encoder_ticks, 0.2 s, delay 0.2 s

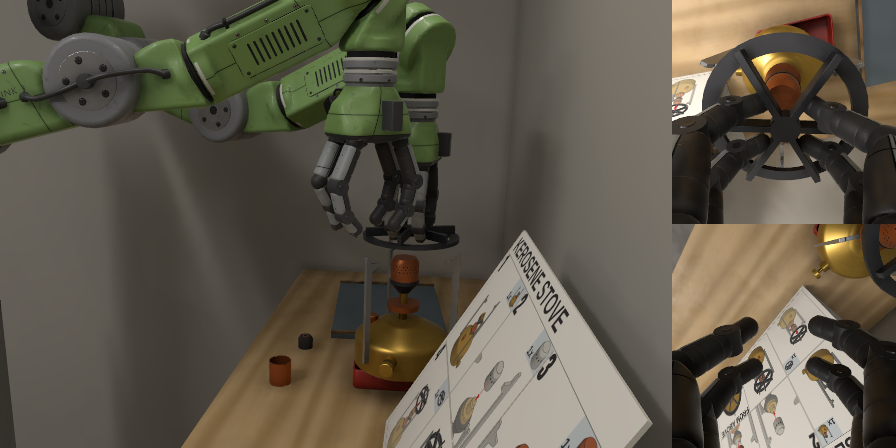R joints -7 18 75 24 112 157 81, 589 -140 275, 0 0 -100, 80 61 0, 37, tips 19 -27 147, 18 26 147, -18 26 146, -18 -26 146. L joints -18 53 6 56 115 154 29, 644 12 231, 0 0 -100, 24 97 0, 23, tips 18 20 146, 18 -18 146, -18 -18 146, -18 20 146. Torso joints 806. Base. Camera 622 -833 427, -9 97 -22, 99 10 2
1972,2253,2898,2317,3321,3835,2974,37,19,-27,147,18,26,147,-18,26,146,-18,-26,146,1840,2656,2114,2687,3355,3801,2379,23,18,20,146,18,-18,146,-18,-18,146,-18,20,146,806,0,0,2048

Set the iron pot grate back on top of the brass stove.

1972,2253,2898,2317,3321,3835,2974,37,19,-26,147,18,27,146,-18,26,146,-18,-26,146,1836,2623,2111,2720,3359,3791,2406,8,20,-6,134,16,19,125,-20,19,125,-20,-17,126,806,0,0,2048
